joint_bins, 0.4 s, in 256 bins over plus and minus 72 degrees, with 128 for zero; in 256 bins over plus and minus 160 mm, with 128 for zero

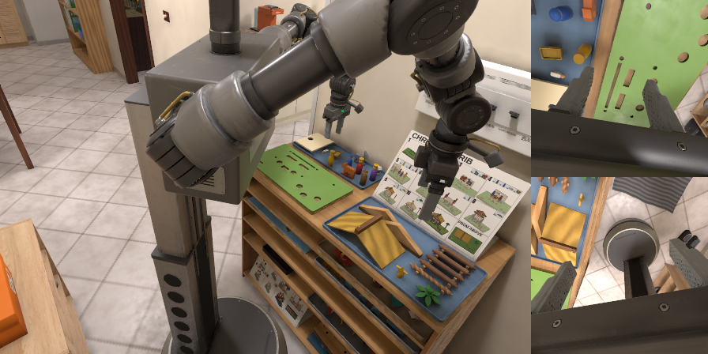R joints 133 -1 -136 98 -38 36 -165, 517 -59 410, 0 0 -100, -11 -99 0, 110. L joints -26 97 3 121 -67 -6 -94, 303 536 217, -1 0 -100, -58 -81 1, 59. Torso joints 934. Base. Camera 295 -686 862, -17 79 -59, 97 24 4

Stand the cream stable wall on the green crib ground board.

128 128 128 128 128 128 128 255 150 130 97 120 136 131 184 57 126 128 128 128
